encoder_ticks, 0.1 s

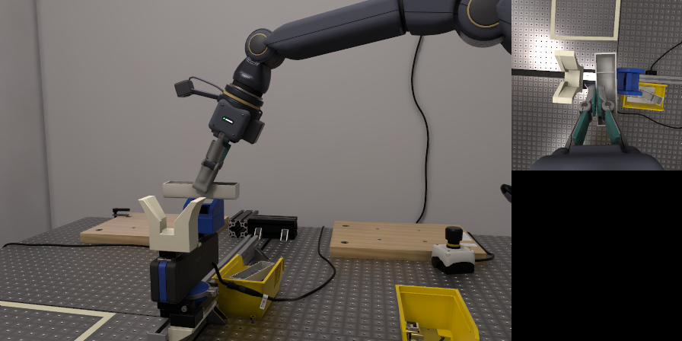R joints 11 53 2 46 7 55 -18, 775 -92 1075, 45 5 -89, 10 -100 0, 1. Camera 515 593 1182, 24 -96 -12, -97 -25 -1
2175,2654,2072,2575,2124,2672,1839,1

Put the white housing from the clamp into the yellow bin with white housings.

2185,2628,2048,2619,2133,2643,1906,0
